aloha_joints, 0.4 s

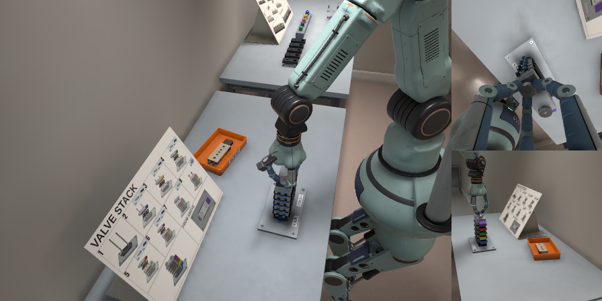R joints -34 8 128 -6 38 102, 284 198 181, -1 0 -100, 45 -89 0, 21, tips 0 -17 146, 18 10 146, -16 10 146. Torso joints 282. Base. Camera 208 827 887, 27 -68 -68, -95 -31 -6
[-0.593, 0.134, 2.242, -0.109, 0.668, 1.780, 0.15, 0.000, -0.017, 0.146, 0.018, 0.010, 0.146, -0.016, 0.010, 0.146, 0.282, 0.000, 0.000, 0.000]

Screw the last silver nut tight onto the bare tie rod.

[-0.598, 0.140, 2.237, -0.120, 0.669, 2.703, 0.05, 0.001, -0.003, 0.140, 0.001, -0.002, 0.136, -0.002, 0.001, 0.138, 0.282, 0.000, 0.000, 0.000]
